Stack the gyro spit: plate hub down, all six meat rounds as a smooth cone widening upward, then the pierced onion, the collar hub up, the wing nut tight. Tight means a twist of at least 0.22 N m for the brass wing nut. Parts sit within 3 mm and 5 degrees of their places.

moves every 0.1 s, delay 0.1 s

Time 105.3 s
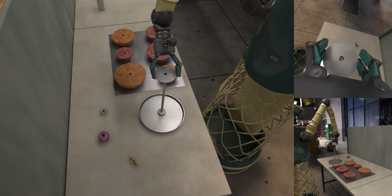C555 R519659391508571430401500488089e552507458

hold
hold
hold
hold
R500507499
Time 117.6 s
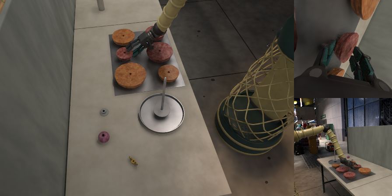C555 R474728507421556477446417484054e562590480

R492499497
R495499499
R498499500500500500460
R498499500500500501460
R498499500500500501460
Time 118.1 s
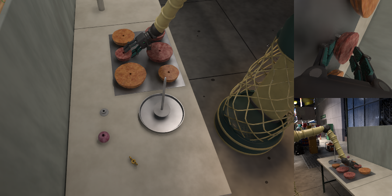C555 R471729506421557477445418484054e561592480

R495497498500499502465
R494497498500499502500
hold
hold
R499504499
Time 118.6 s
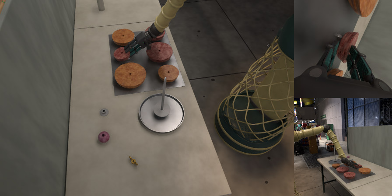C555 R471727506421556477446417484035e561591480

hold
hold
R499495499499499503500
R499485499498499507500
R499476501497500511500e501492503
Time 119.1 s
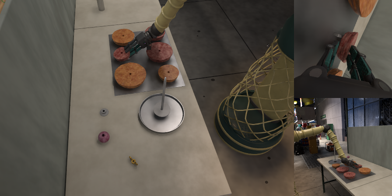C555 R470727506419554476448416484033e562591480

R500471501495500515500
R500474501495500517500
R500481501495500517500
R500484499495500517500
R500484499495500517500
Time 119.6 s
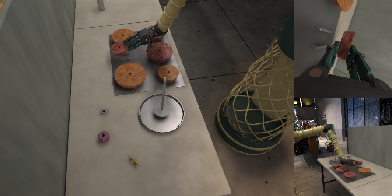C555 R470715506408530473471405491031e561591482

R501486499495500516500
R502488499496500514500
R501491499497500510500
R501494500498500506500
R502497500499500504500
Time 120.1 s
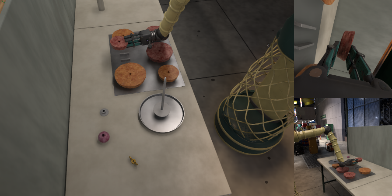C555 R470708506404504472497400499030e559597484

hold
hold
hold
R505493490
R510486480500499500500
